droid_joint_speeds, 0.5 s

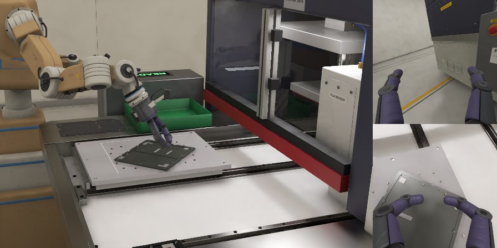R joints 25 57 50 58 -81 -58 135, 369 -762 840, 49 -29 -82, -40 -91 9, 35, tips 0 -28 130, 0 24 131. L joints 6 32 3 86 -37 15 108, 525 300 806, 82 -56 -7, -57 -81 -14, 126, tips 0 75 146, 0 -74 147. Torso joints 398. Camera -52 -2066 1340, 32 90 -30, 94 -33 1

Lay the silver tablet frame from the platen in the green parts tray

[0.22, 0.62, -1.34, -0.37, -0.08, 1.11, -0.05, 0.86, 0.000, 0.009, -0.002, 0.000, -0.011, -0.004, 0.00, 0.00, 0.00, 0.00, 0.00, 0.00, 0.00, 0.00, 0.000, 0.000, 0.000, 0.000, 0.000, 0.000, 0.000]
